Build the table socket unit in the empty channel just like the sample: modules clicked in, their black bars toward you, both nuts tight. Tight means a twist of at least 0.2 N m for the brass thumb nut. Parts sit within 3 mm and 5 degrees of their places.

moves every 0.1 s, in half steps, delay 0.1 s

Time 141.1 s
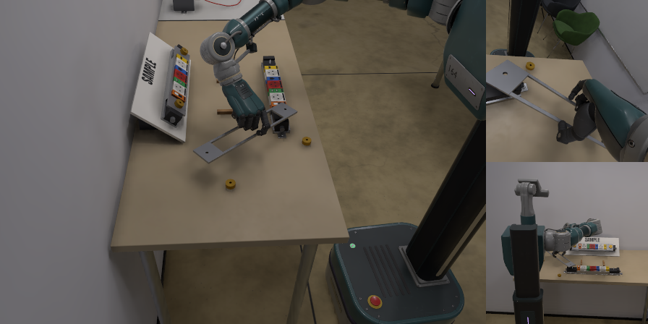C545 R509665452500600500572500430033t516514611i515579612m507545563r490543557l478542552e549591513

R529502588503466500500e522488534
R531500587501466499500
R532496586501466499500
R532498586501466499500
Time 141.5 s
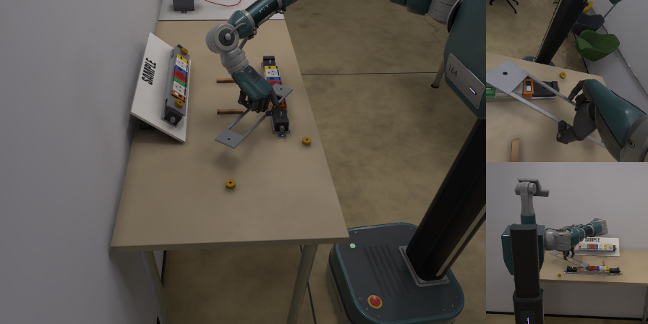C545 R515666472501600501587500451033t516514611i515579612m507545563r490543557l478542552e554589521

R531498584503466500500
R531498584503466500500
R531498587503466500500
R531500587501466499500
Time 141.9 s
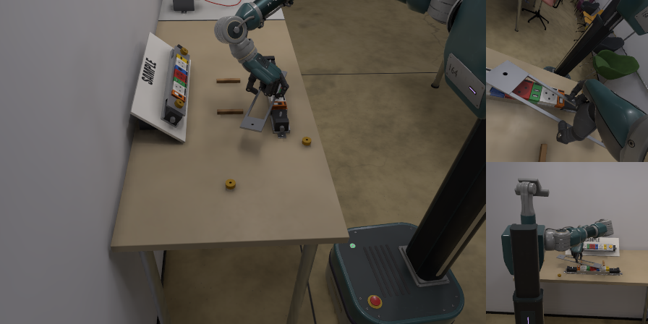C545 R522666491500600502597500474033t516514611i515579612m507545563r490543557l478542552e561588530

R528502578501470499500
R524504568503474500500
R519506554503480500500
R515508538501484499500
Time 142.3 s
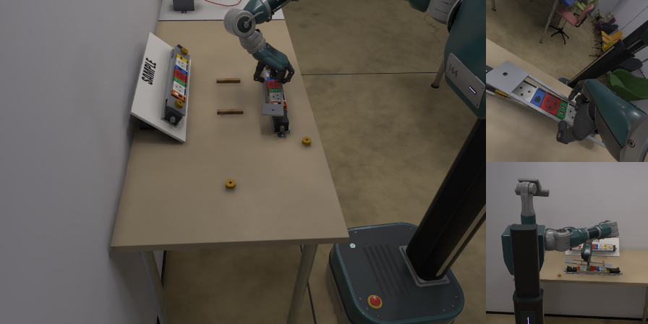C545 R527666508500600502600500497033t516514611i515579612m507545563r490543557l478542552e568587537

R511512523500490500500
R507512513501494501500
R504508504
hold
